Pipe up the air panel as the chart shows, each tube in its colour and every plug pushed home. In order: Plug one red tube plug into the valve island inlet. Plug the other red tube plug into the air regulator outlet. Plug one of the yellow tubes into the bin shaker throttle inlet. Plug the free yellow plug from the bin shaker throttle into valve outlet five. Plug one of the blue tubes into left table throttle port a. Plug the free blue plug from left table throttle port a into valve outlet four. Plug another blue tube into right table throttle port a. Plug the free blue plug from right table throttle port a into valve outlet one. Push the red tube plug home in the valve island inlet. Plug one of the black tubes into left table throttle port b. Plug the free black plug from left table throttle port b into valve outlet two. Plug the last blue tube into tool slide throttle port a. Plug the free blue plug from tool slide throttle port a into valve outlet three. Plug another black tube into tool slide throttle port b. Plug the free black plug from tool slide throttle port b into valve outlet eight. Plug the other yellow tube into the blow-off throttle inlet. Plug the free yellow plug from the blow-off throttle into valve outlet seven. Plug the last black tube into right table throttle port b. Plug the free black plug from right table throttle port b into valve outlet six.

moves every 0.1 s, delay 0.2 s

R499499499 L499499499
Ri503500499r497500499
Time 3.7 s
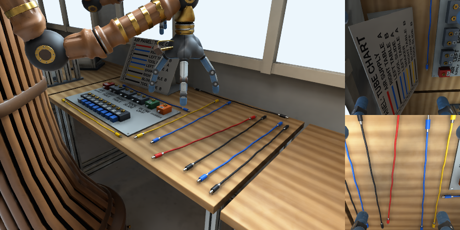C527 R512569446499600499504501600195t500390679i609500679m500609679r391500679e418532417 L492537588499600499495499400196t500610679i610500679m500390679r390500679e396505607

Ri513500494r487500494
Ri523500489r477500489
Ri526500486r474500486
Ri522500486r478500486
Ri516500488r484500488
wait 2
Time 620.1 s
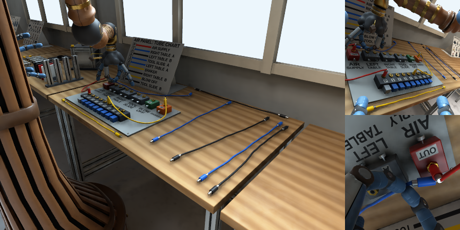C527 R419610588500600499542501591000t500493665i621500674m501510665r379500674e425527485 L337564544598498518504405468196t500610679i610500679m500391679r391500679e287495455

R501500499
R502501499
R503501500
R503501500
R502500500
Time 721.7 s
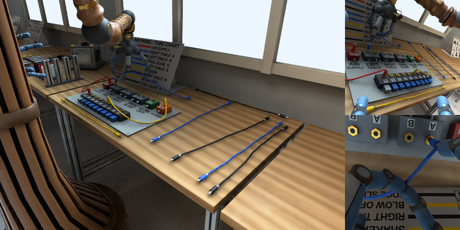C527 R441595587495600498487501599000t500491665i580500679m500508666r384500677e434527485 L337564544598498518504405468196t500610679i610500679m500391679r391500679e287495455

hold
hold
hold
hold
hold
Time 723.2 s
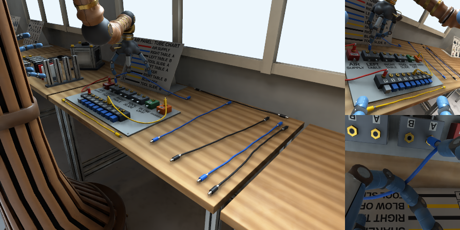C527 R441596587495600498487501599000t500491665i580500679m500508666r384500677e434527485 L337564544598498518504405468196t500610679i610500679m500391679r391500679e287495455

hold
R500500499
R501501499
hold
R501500499
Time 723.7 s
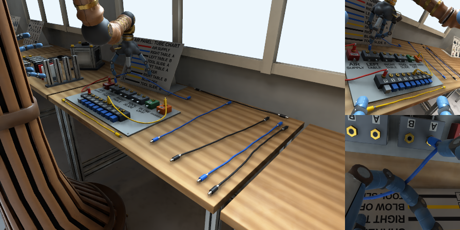C527 R441596587495600498487501599000t500491665i580500679m500508666r384500677e434527484 L337564544598498518504405468196t500610679i610500679m500391679r391500679e287495455

hold
R500500498
hold
hold
hold
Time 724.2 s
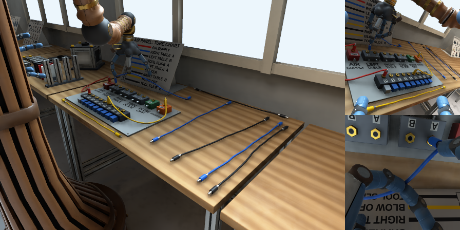C527 R442597587495600498487501599000t500491665i580500679m500508666r384500677e434527484 L337564544598498518504405468196t500610679i610500679m500391679r391500679e287495455

hold
R501498499
R501496499
R501495498
R500495498
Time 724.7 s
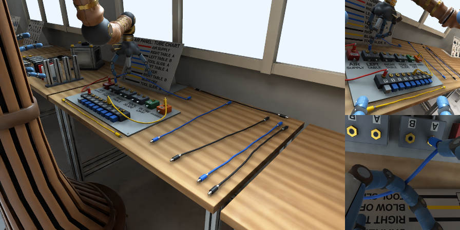C527 R442596587495600498487501599000t500491665i580500679m500508666r384500677e434527484 L337564544598498518504405468196t500610679i610500679m500391679r391500679e287495455

R500495499
R500495500500500499500
R500494499500500498500
R499495499501500495500
R498496499501500493500
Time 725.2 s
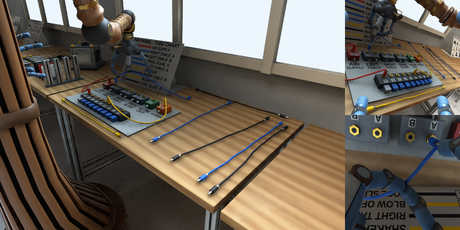C527 R442594587496600499487501599000t500491665i580500679m500508666r384500677e434527484 L337564544598498518504405468196t500610679i610500679m500391679r391500679e287495455

R497495499501500492500
R497495499501500492500
R497496498501500493500
R497497498501500493500
R496497499501500492500
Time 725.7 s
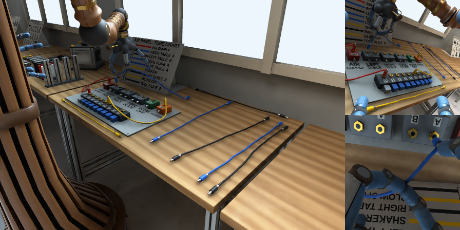C527 R441592587509600500487501599000t500491665i580500679m500508666r384500677e432528483 L337564544598498518504405468196t500610679i610500679m500391679r391500679e287495455

R496496499501500492500
R497496499501500494500
R498498499501500496500
R499499499
R500499499
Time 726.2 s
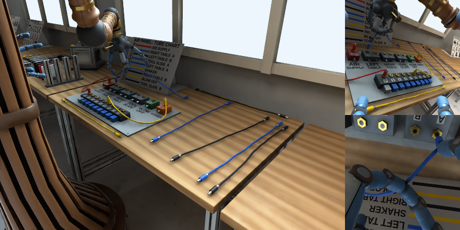C527 R440590587521598502488501599000t500491665i580500679m500508666r384500677e430529482 L337564544598498518504405468196t500610679i610500679m500391679r391500679e287495455

hold
hold
hold
R500499499
hold
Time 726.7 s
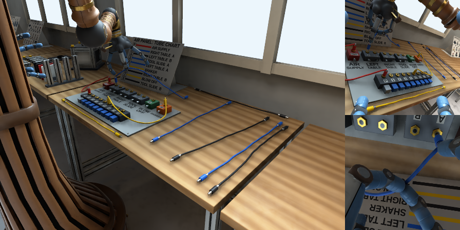C527 R439590587522598502488501599000t500491665i580500679m500508666r384500677e430529482 L337564544598498518504405468196t500610679i610500679m500391679r391500679e287495455

Ri495500500
hold
hold
hold
hold
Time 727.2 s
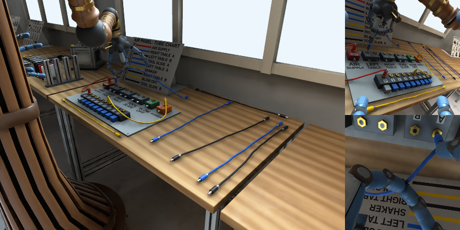C527 R439590587522598502488501599000t500491665i576500679m500508666r384500677e430529482 L337564544598498518504405468196t500610679i610500679m500391679r391500679e287495455

hold
hold
hold
hold
hold
